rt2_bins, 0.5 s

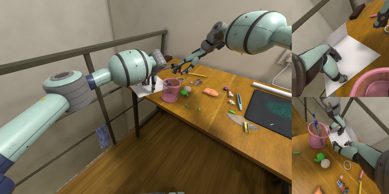R 681 -266 828, -6 -13 -99, 42 90 -14, 35, tips 71 83 87, 24 137 103, 3 131 120, -16 109 120. L 684 -51 756, 1 0 -100, -95 -31 -1, 60, tips 15 -9 124, 21 -84 125, 4 -84 125, -12 -85 122. Camera 132 -4 1123, 78 -3 -63, -4 -100 0

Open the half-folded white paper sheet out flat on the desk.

0 128 128 128 128 128 128 177 124 131 127 129 130 126 128 133 123 128 133 123 128 128 130 128 128 128 95 128 128 128 128 128 128 128 128 128 128 128 128
